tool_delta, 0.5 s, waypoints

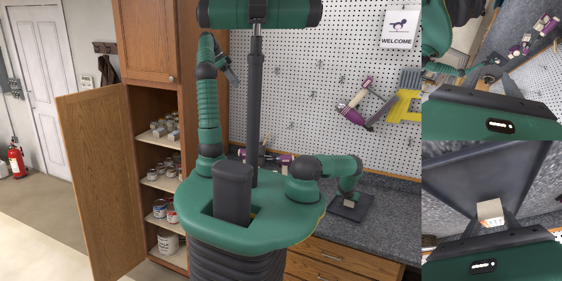R 787 1032 1518, 45 69 56, -78 0 62, 55. L 124 351 1549, 56 82 -12, 21 0 98, 57. Base. Camera 1989, -1 39 92, 100 2 0

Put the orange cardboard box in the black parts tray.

R500500504500500500495 L500500500500500500500 B500500500
